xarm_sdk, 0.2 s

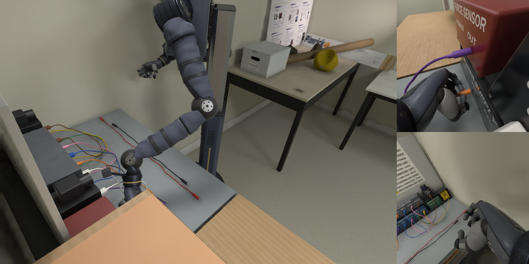R 281 -122 223, 3 85 -53, 100 -4 0, 15, tips 17 25 106, 18 68 107, 6 44 74, -10 40 66, -21 39 59. L 158 672 50, 40 33 -86, 77 -62 12, 1, tips 18 -34 106, 19 -57 108, 6 -43 68, -10 -41 61, -21 -40 55. Base. Camera -91 1106 786, 4 -81 -59, -99 -9 6
right.set_servo_cartesian([280.7, -122.1, 222.7, 180.0, -57.8, 87.9])
right.set_gripper_position(136)
right.move_thumb(17.4, 25.4, 106.2)
right.move_index(17.6, 67.8, 107.4)
right.move_middle(6.3, 43.6, 74.0)
right.move_ring(-9.8, 40.2, 65.8)
right.move_little(-21.0, 39.4, 59.1)
left.set_servo_cartesian([158.0, 672.4, 49.9, 171.8, -30.2, 55.3])
left.set_gripper_position(6)
left.move_thumb(17.8, -34.5, 105.7)
left.move_index(18.6, -56.8, 107.6)
left.move_middle(6.4, -43.5, 67.9)
left.move_ring(-9.8, -40.7, 60.9)
left.move_little(-21.3, -40.3, 54.8)
base.move(0.0, 0.0, 0.0)

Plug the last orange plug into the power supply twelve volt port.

right.set_servo_cartesian([280.8, -121.9, 222.6, 180.0, -57.8, 87.9])
right.set_gripper_position(131)
right.move_thumb(18.0, 25.4, 106.6)
right.move_middle(6.3, 43.5, 73.3)
right.move_ring(-9.8, 40.1, 65.8)
right.move_little(-21.5, 39.4, 58.5)
left.set_servo_cartesian([159.5, 674.2, 49.8, 171.8, -30.3, 55.3])
left.set_gripper_position(0)
left.move_thumb(18.0, -36.1, 104.9)
left.move_index(19.3, -54.5, 106.4)
left.move_middle(6.4, -43.5, 67.8)
left.move_ring(-9.9, -40.0, 61.1)
left.move_little(-21.0, -39.8, 55.0)
